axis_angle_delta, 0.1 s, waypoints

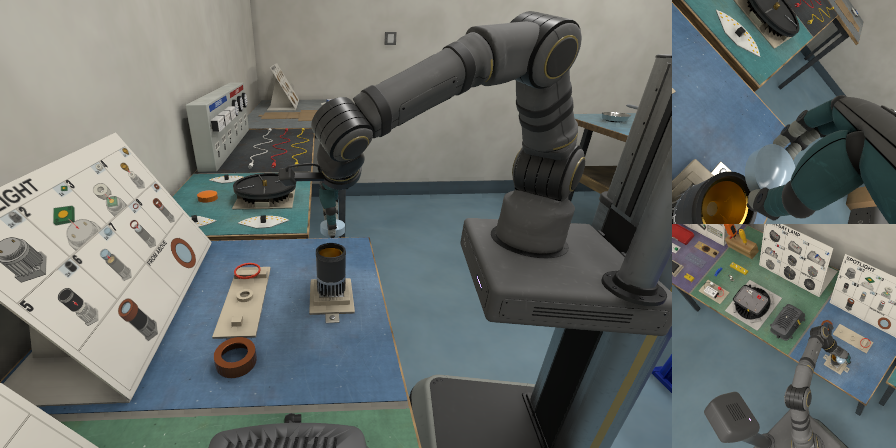R 462 156 961, -1 0 -100, 20 -98 0, 41, tips 12 11 105, 18 64 106, 4 65 105. Base. Camera 377 730 1256, 12 -88 -45, -99 -13 0

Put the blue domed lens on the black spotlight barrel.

position: -0.2 3.0 -1.5; rotation: 0.26 0.96 0.08 0.4; gripper: 3.8; thumb: 0.0 0.1 0.0; index: 0.0 -0.1 0.0; middle: 0.0 -0.1 0.0
base: 0.0 0.0 0.0
